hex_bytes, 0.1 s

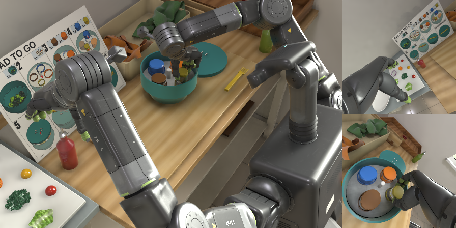R 54 840 1008, 1 100 0, 55 0 83, 32, tips 15 22 124, 23 69 126, 6 69 125, -10 42 56, -22 42 51. L -207 629 585, 0 100 0, 80 0 -60, 96, tips 15 12 123, 21 -106 124, 4 -106 125, -13 -107 122, -28 -104 102. Base. Camera 962, 2 71 70, 100 -2 0

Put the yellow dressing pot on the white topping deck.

7FF80C82B800800800D0F800800800800800800800800800800800800800800800800800800800800800000800800800800800800800800800800800800800800800800800800
